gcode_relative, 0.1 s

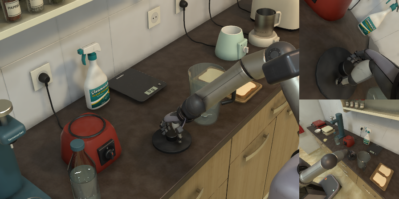R 578 -174 905, 0 0 -100, 100 -6 0, 58, tips 13 3 105, 18 73 105, 3 73 105, -10 74 102. Camera -118 689 1853, 55 -60 -58, -76 -65 -4

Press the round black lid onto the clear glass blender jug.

G91 G1 X0.0 Y0.0 Z0.0 A0.0 B0.0 C0.0 S50.4
M100 (index) 0.0 -1.1 0.0
M100 (middle) 0.0 -1.1 0.0
M100 (ring) 0.0 -1.1 0.0
